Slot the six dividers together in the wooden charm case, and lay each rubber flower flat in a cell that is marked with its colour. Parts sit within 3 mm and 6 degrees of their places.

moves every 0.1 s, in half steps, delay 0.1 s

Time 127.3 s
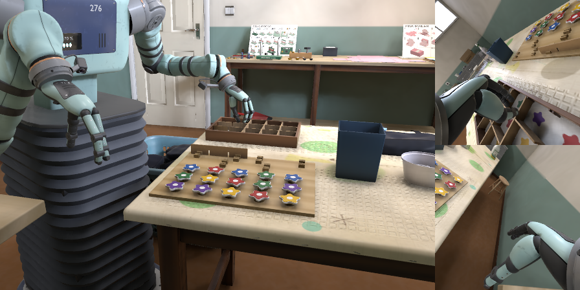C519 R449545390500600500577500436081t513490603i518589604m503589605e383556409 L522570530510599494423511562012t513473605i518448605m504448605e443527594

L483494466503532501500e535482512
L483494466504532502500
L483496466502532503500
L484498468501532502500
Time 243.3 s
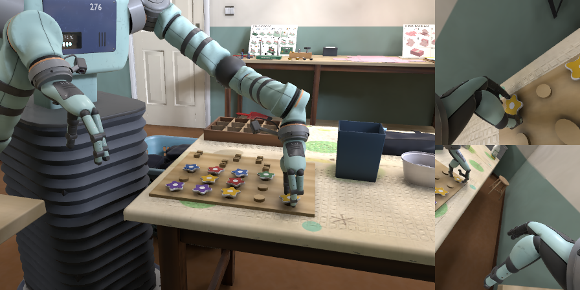C519 R449545389500600500577500436081t513490603i518589604m503589605e382556409 L541581418500600500495500600024t513486605i513437605m505463561e512528507

Lt500494499m500500497
Li500505499m500500497
hold
Lm500500498
L498494501t500494500i501506500m500500498
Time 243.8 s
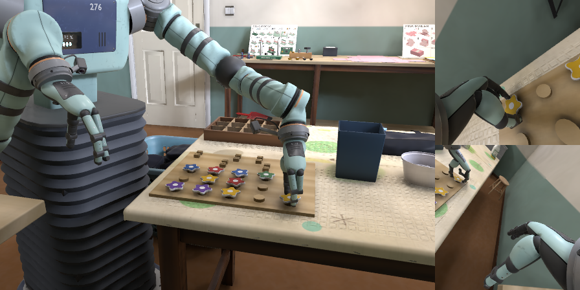C519 R449545389500600500577500436081t513490603i518589604m503589605e382556409 L541581418500600500495500600023t513486604i512437605m505463557e512528507

L498490501
L498484504t500494499
L499476505i501506499
L498470513500504500500m500499499
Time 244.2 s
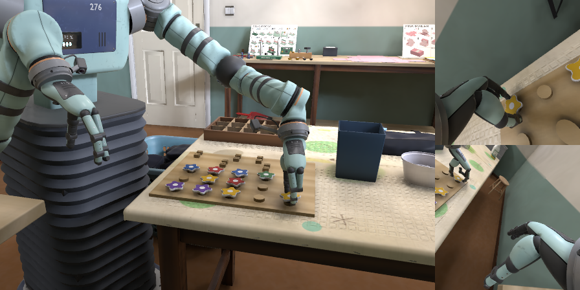C519 R449545389500600500577500436081t513490603i518589604m503589605e382556409 L541579418500600500495500600023t513485604i513437606m505463556e513527509

L497466527500506500500t501493499i501507499
L499466542498508501500
L499470554498510501500t501492499i501508499m500500499
L499478567501512502500m500500498
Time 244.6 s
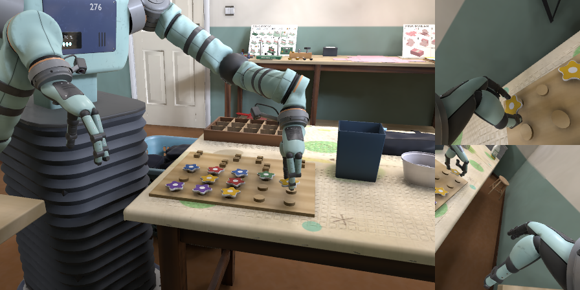C519 R449545389500600500577500436081t513490603i518589604m503589605e382556409 L541572425500600499500501600023t513485604i513437605m505462555e516526518

L501486578501514502500t500491499
L500494585501516502500
L501498590501518502500e496502569
L502500591501518502500
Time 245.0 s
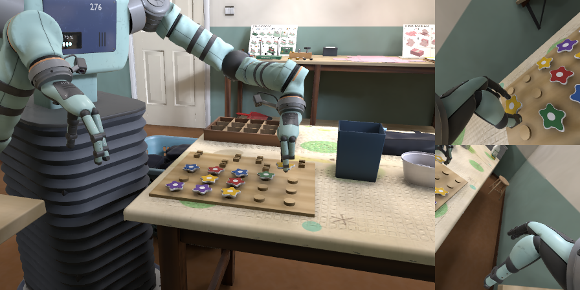C519 R449545389500600500577500436081t513490603i518589604m503589605e382556409 L541570442500600499511501599022t512485604i513437606m505462553e516525534

L502498589500518500500
L502498591500520500500
L502498596501518502500
L505498596501518502500
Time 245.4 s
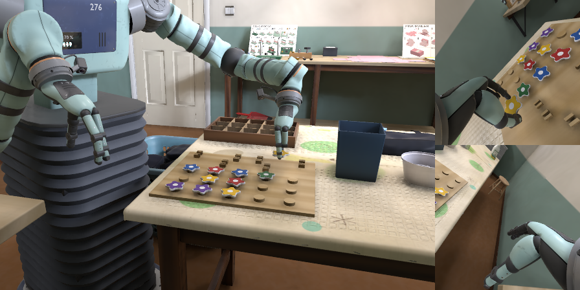C519 R449545390500600500577500436081t513490603i518589604m503589605e382556409 L542570462500600499525501597022t512485604i513437606m505462553e514523550

L504496592501518502500t502492499
L503498590503518501500
L502500591503518501500
L502498591501518502500
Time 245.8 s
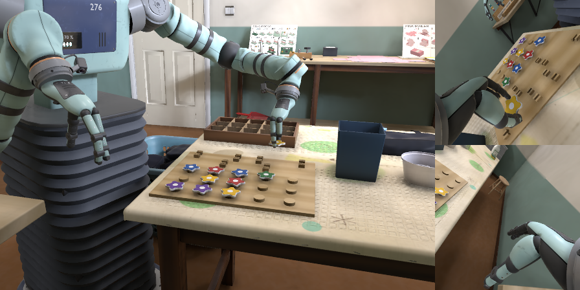C519 R449545390500600500577500436081t513490603i518589604m503589605e382556409 L543570483500600500537500593022t513485604i513437606m505462553e511518563

L503496593500518500500
L503496593500518500500
L502500591501518502500
L500502588501518502500
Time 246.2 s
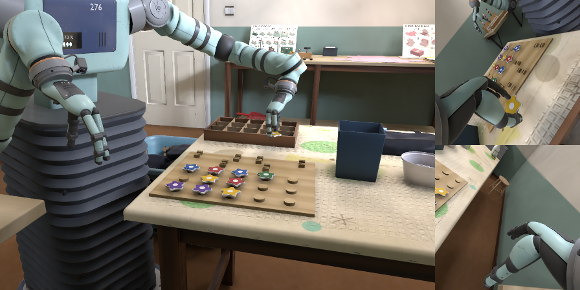C519 R449545390500600500577500436081t513490603i518589604m503589605e382556409 L544570503500600499550501587022t514485604i513437606m505462553e506513573

L498504582502516499500
L498506568502514499500
L498504557501510502500
L498502540501508502500
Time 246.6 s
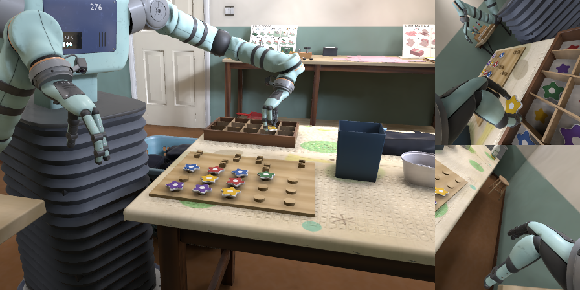C519 R449545390500600500577500436081t513490603i518589604m503589605e382556409 L544572519500600499559501581022t514485604i513437606m505462553e503510579

L498502524
L497500511502502499500
hold
hold
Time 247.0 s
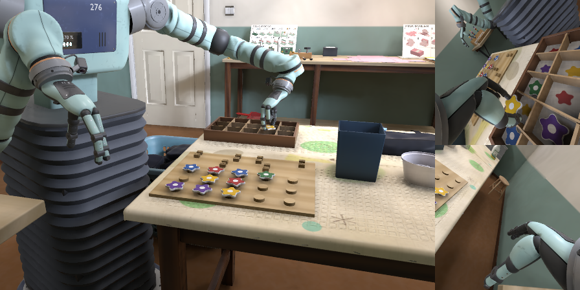C519 R449545390500600500577500436081t513490603i518589604m503589605e382556409 L544573524499600500562500579022t514485604i513437606m505462553e502510580

L498496501
hold
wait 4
L496496498
hold
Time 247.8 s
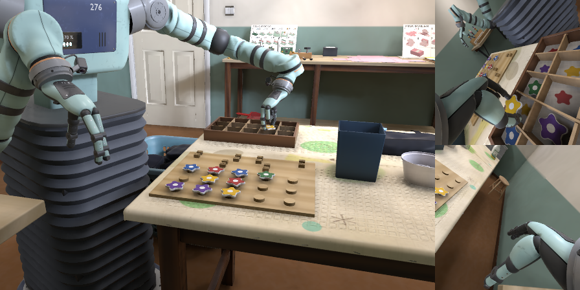C519 R449545390500600500577500436081t513490603i518589604m503589605e382556409 L544572524500600500562500579022t514485604i513437606m505462553e502510580

hold
hold
L496500500
L492504502503500501500
L493506504504498502500
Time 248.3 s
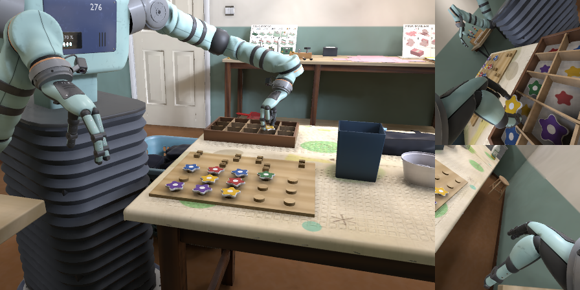C519 R449545390500600500577500436081t513490603i518589604m503589605e382556409 L543573524499600501562500579022t514485604i513437606m505462553e502510580

L494506501
L494506501501500502500
L497504502
L498500501
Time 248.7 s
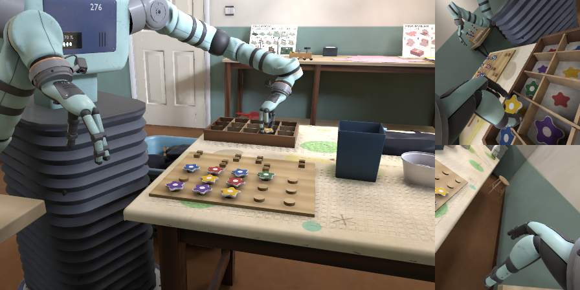C519 R449545390500600500577500436081t513490603i518589604m503589605e382556409 L542575525498600502561500579022t514484604i513437606m505462553e502511579

L497498499
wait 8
Lt500496499i500505499
Lt500499500i500501500
Lt500501500i500499500
Lt500502500i500499500
Lt500503500i500498500
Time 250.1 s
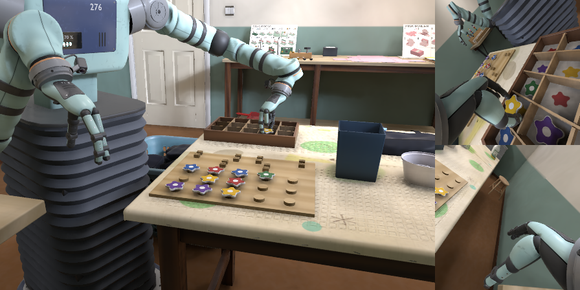C519 R449545390500600500577500436081t513490603i518589604m503589605e382556409 L542575525498600502561500579023t513485604i513436606m505462553e502511579

Lt500504500i500497500
Li500496500
Lt500505500
Li500495500
Lt500506500
Lt501507500i500494500
Lt501507501
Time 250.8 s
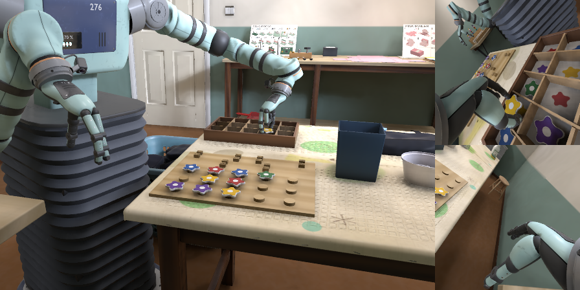C519 R449545390500600500577500436081t513490603i518589604m503589605e382556409 L542575525498600502561500579024t513486604i514436605m505462553e502511579

Lt501508501
Li500493501
Lt501509501
Li499492500
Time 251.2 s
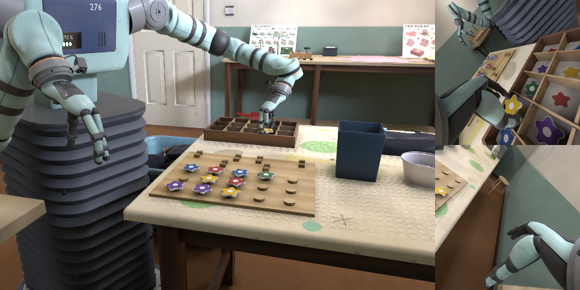C519 R449545390500600500577500436081t513490603i518589604m503589605e382556409 L542575525498600502561500579024t513486604i514436606m505462553e502511579

Lt501510500
Li499491500
Lt502511500
L498500501i500490500
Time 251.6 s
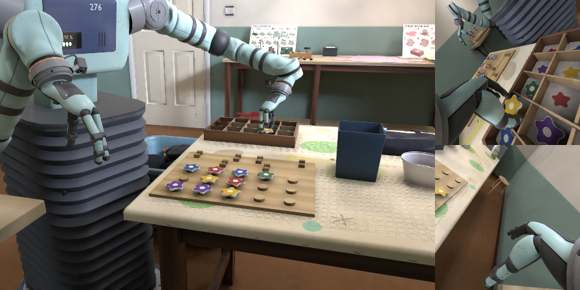C519 R449545390500600500577500436081t513490603i518589604m503589605e382556409 L542575525498600502561500579024t513486604i514435606m505462553e502511579

Lt502512500
Lt500507500i498495500m500501505
Lt500498500i499503500m500501509
Lt500497500i499504500
Lt500501500i500501500
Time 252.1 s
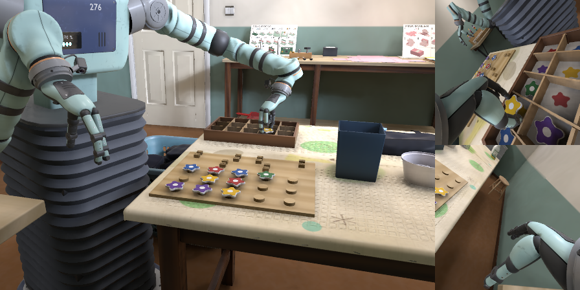C519 R449545390500600500577500436081t513490603i518589604m503589605e382556409 L542575525498600502561500579022t513485604i513436606m506464561e502511579

Lt500497500i500504499m500500501
Lt500493499i500508498m500500497
hold
Lt501494499i501506499
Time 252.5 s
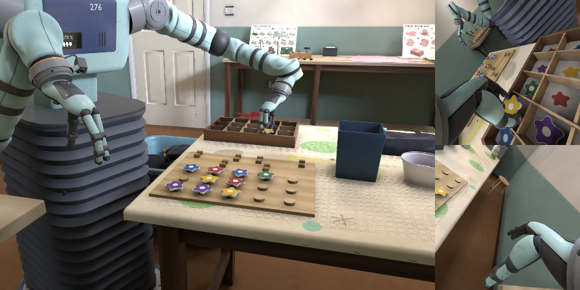C519 R449545390500600500577500436081t513490603i518589604m503589605e382556409 L542576525498600502561500579021t513484604i512438605m506463559e502511579

Lt500496500i501503500m500500497
L498496501502500499500i501504500
L500494500505498501500t500497500
L501492502505498501500
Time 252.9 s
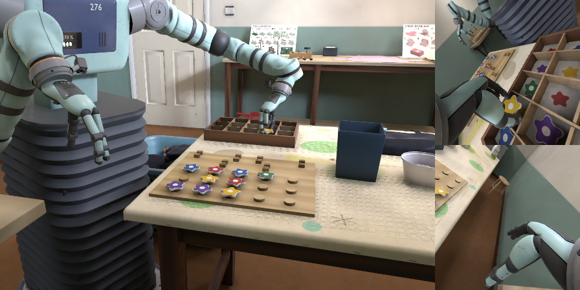C519 R449545390500600500577500436081t513490603i518589604m503589605e382556409 L542575525497600504561498580021t512484605i513436605m506463557e503511579

hold
hold
L497496499
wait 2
L496494498501498502500
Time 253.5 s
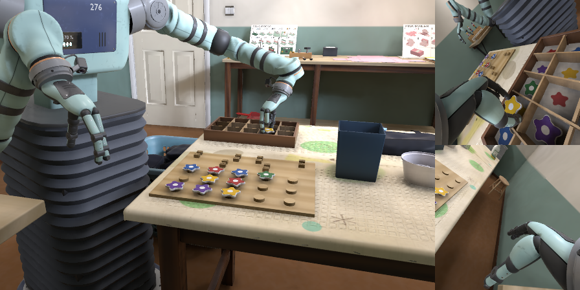C519 R449545390500600500577500436081t513490603i518589604m503589605e382556409 L543575525497600505560498580022t512485605i513437605m506463557e503510579

L495492499499496503500
L495492499
L497494499500500500500
hold
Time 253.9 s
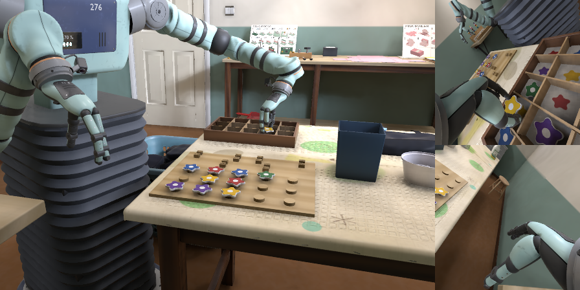C519 R449545390500600500577500436081t513490603i518589604m503589605e382556409 L542574525496600505559499581022t512485605i513437605m506463557e503510579

hold
hold
Lt501498500i500502500
Lt499500500i500501500
Lt500501500i500499500
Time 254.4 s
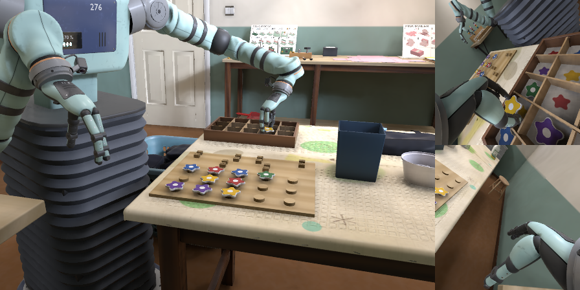C519 R449545390500600500577500436081t513490603i518589604m503589605e382556409 L542574525496600505559499581022t512485605i513437605m506463557e503510579

Lt500502500i500498500
Lt500502500i500497500
Lt500502500
Lm500500502
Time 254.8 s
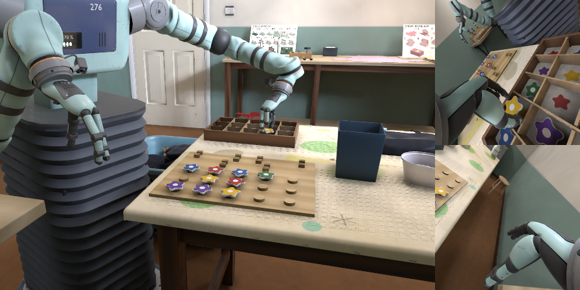C519 R449545390500600500577500436081t513490603i518589604m503589605e382556409 L542574525496600505559499581025t512487605i513434605m506463557e503510579

Lm500500504
Lm500500504
Lm500500503
Lt501500500m500500502
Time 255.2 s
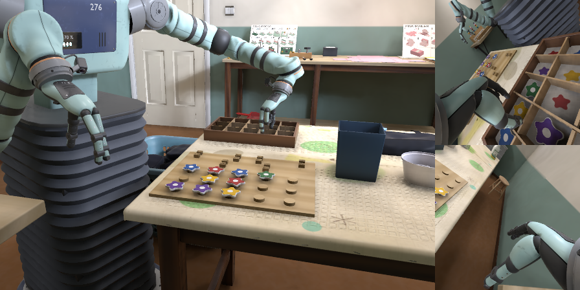C519 R449545390500600500577500436081t513490603i518589604m503589605e382556409 L542574525496600505559499581027t512488605i513433605m506464561e503510579

hold
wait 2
L496490500
L497482499
L497478495500498500500
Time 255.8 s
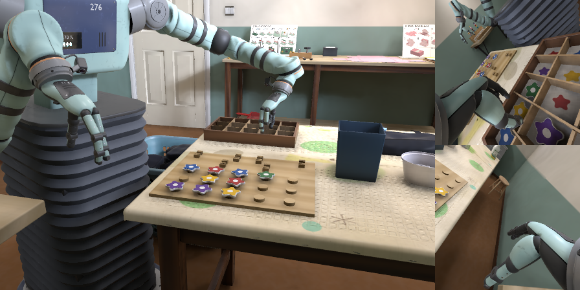C519 R449545390500600500577500436081t513490603i518589604m503589605e382556409 L542573525496600505559499581027t513488605i513433605m506464562e503509579

L492478486500494500500
L486486471499488498500
L481496458499480498500
L478498446499476498500
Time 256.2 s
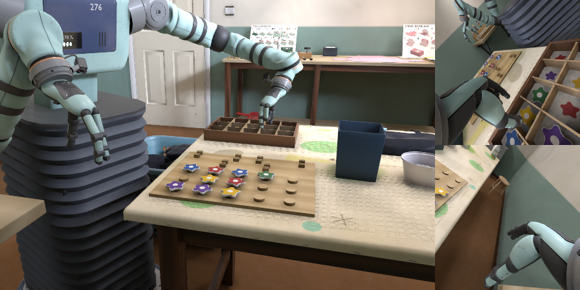C519 R449545390500600500577500436081t513490603i518589604m503589605e382556409 L541570521496600505555498583027t513488605i513433605m506464562e503507580

L475498436499472498500
L473498428499468498500
L469498421498466497500
L467498418496466498500
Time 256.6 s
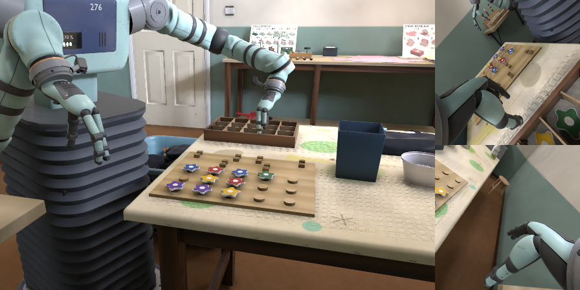C519 R449545390500600500577500436081t513490603i518589604m503589605e382556409 L535571505496600504533497594027t513488605i513433605m506464562e503510579

L467496415496464498500e507526480
L470494416498464497500
L470494416498464497500
L468494417496464498500e508542458
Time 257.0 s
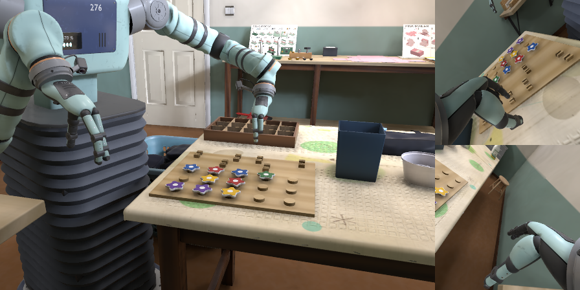C519 R449545390500600500577500436081t513490603i518589604m503589605e383556409 L529571487497600502507498600027t513488605i513433605m506464562e505515573

L467494418496464498500
L467496418499464498500
L468498417499464498500
L471502422498468497500e491564429
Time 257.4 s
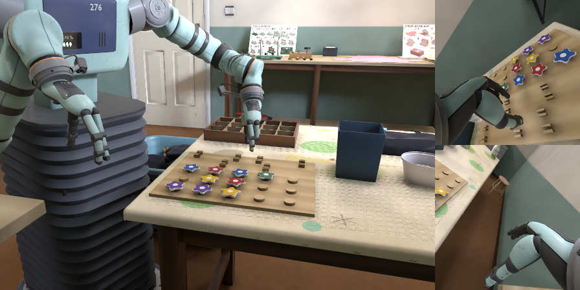C519 R449545390500600500577500436081t513490603i518589604m503589605e383556409 L522571468498600501479499598027t513488605i513433605m506464562e506527561

L475508432500472496500
L479512447500476496500
L484512461499482498500
L488508475499488498500
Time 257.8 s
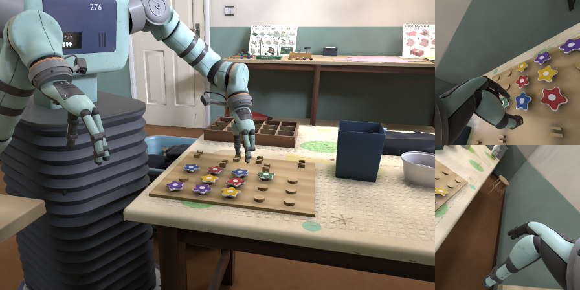C519 R449545389500600500577500436081t513490603i518589604m503589605e382556409 L518573455500600500460500592027t513488605i513433605m506464562e503537549

L493506488499494498500
hold
hold
hold
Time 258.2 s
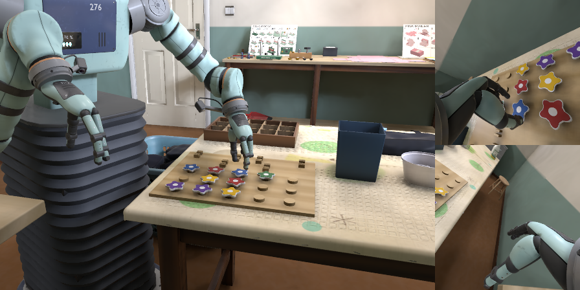C519 R449545389500600500577500436081t513490603i518589604m503589605e382556409 L517575452500600500456500590027t513488605i513433605m506464562e502539547

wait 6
L498502501t500502500i500498500
L499506503
L499510503t500502500
L499512503
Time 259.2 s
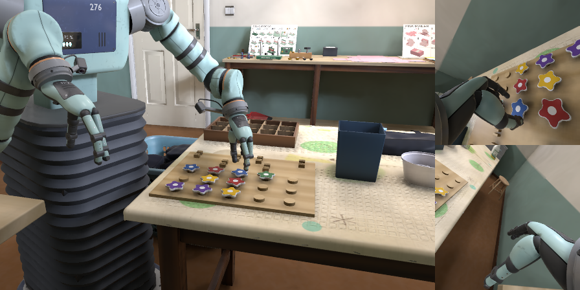C519 R449545389500600500577500436081t513490603i518589604m503589605e382556409 L517576452500600500456500590029t513489605i513432605m506464562e501540547

L500512500
L500512500
L499512503
L498508504
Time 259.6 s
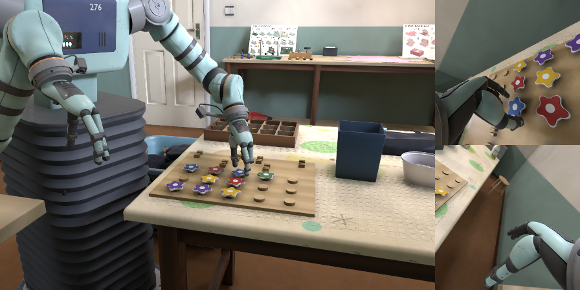C519 R449545389500600500577500436081t513490603i518589604m503589605e382556409 L517580452500600500456500590029t513490605i513432605m506464562e500540547

hold
hold
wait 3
L498498497
L497500495
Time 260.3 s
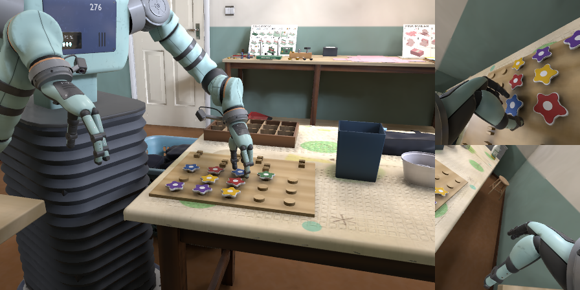C519 R449545389500600500577500436081t513490603i518589604m503589605e382556409 L517581453500600500456500590029t513490605i513432605m506464562e500541547

hold
hold
hold
Lt500495500i500505500
hold
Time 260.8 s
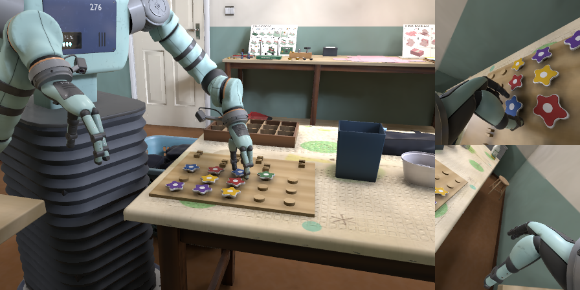C519 R449545389500600500577500436081t513490603i518589604m503589605e382556409 L517581452500600500456500590028t513489605i513433605m506464562e500541547

Lt500495500i500505500
Lt500496500i500505500
Lt500498500i500502500
Lt500496499i500504499m500500499
Lt500495499m500500497
Lt500494499i500506499
Lm500500497
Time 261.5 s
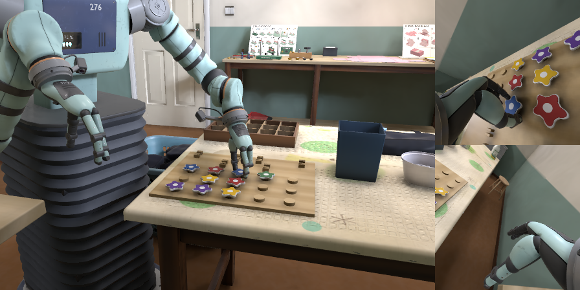C519 R449545389500600500577500436081t513490603i518589604m503589605e382556409 L517581452500600500456500590022t513485604i513437605m506464560e500541547

hold
Lm500500498
L498494501t500494499i501506499m500500498
L498490501
L498484501
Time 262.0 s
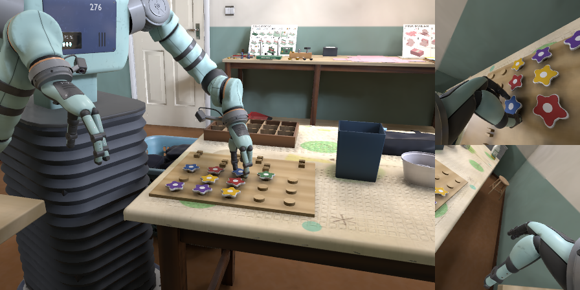C519 R449545389500600500577500436081t513490603i518589604m503589605e382556409 L517581452500600500456500590022t513485604i513437605m506463557e500541547

L499476503t501493499i501506499m500499499
L501470511
L505468525
L510468538i500507499m500500499
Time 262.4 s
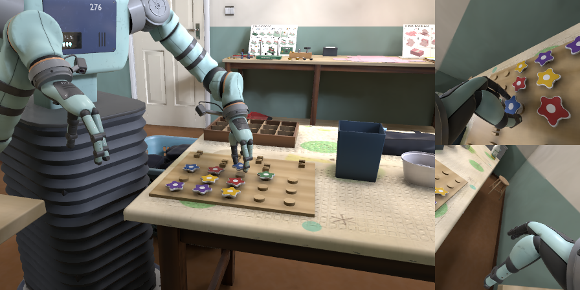C519 R449545389500600500577500436081t513490603i518589604m503589605e382556409 L517576453500600500456500590022t513485604i513437605m506463556e501539548

L513472550500498500500
L518480559500496500500t500492499i500508499m500500499
L521490569t500491499i501508499m500500499
L526494577503498501500m500500499
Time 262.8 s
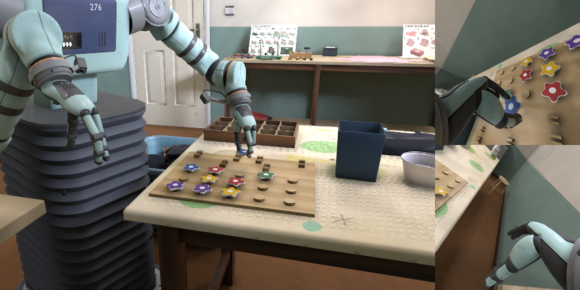C519 R449545390500600500577500436081t513490603i518589604m503589605e382556409 L521571465500600499455501589022t513485604i512438605m506463554e502531562

L531496582503496501500m500500499
L532498583500496500500e480456567
L529496583500496500500
L526494582502496499500
